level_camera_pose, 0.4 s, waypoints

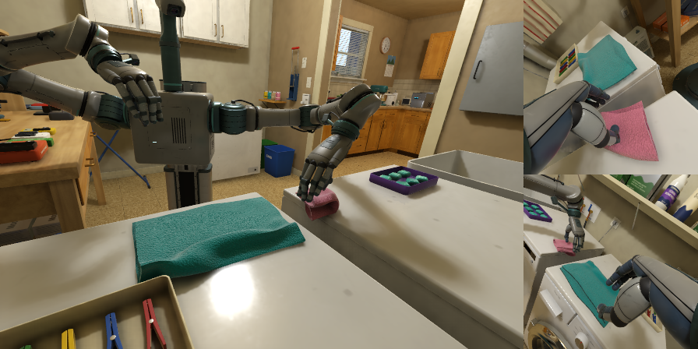R -243 80 533, 28 96 -6, 79 -27 -56, 36, tips 15 22 122, 21 73 123, 4 73 123, -13 74 120, -28 75 108. L 153 231 543, 7 100 5, 81 -9 58, 58, tips 12 -31 119, 21 -104 119, 4 -105 123, -12 -106 119, -28 -102 98. Camera 284, 2 35 94, 100 -5 0
R439520383528596494579473444036t500500500i500500500m500500500r500500500l500500500 L538558386507600505581491558058t500500500i500500500m500500500r500500500l500500500

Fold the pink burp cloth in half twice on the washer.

R439520383528596494578473444036t500499500l500499500 L539560380502600502585497553059t500501501
